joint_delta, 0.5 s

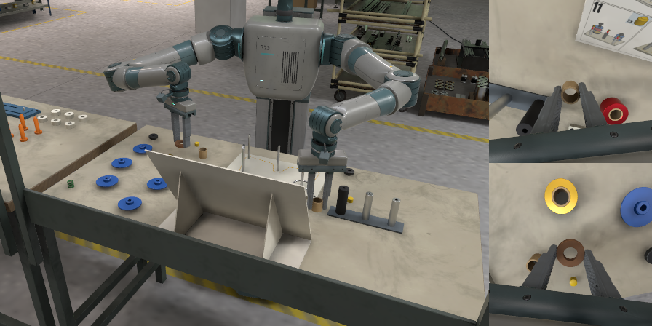R joints 54 63 -52 138 -97 105 -76, 411 -316 55, 0 0 -100, -57 -82 0, 50. L joints 90 28 -92 72 -90 88 -124, 733 199 67, 0 1 -100, 20 -98 -1, 31. Torso joints 680. Base. Camera 1822 188 787, -86 -16 -48, -20 98 2

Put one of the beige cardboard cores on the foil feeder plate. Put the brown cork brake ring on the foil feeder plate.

R760318293443587473678491 L564555517425532569349493 T502 B500500500
